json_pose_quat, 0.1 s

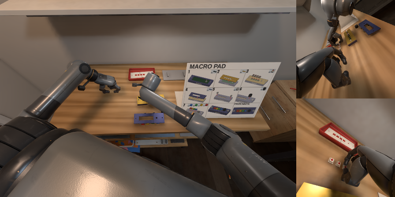R 563 195 6, 3 1 -100, 96 28 3, 1, tips 17 32 107, 25 56 109, 6 44 67, -13 41 60. L 420 383 50, 0 0 -100, -59 81 0, 10, tips 17 -28 107, 26 -65 109, 6 -43 74, -13 -40 66. Head 22 56. Camera 116 27 597, 52 21 -83, 37 -93 0
{"right": {"position": [0.563, 0.195, 0.006], "rotation": [0.007, 0.601, 0.799, 0.012], "gripper": 0.001, "thumb": [0.017, 0.032, 0.107], "index": [0.025, 0.056, 0.109], "middle": [0.006, 0.044, 0.067], "ring": [-0.013, 0.041, 0.060]}, "left": {"position": [0.420, 0.383, 0.050], "rotation": [0.000, 0.311, -0.950, 0.001], "gripper": 0.010, "thumb": [0.017, -0.028, 0.107], "index": [0.026, -0.065, 0.109], "middle": [0.006, -0.043, 0.074], "ring": [-0.013, -0.040, 0.066]}, "head": [0.382, 0.978]}

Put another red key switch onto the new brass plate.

{"right": {"position": [0.563, 0.193, 0.009], "gripper": 0.000, "thumb": [0.017, 0.036, 0.106], "index": [0.024, 0.052, 0.108], "middle": [0.006, 0.044, 0.068]}, "left": {"thumb": [0.017, -0.027, 0.107], "index": [0.026, -0.066, 0.108]}}
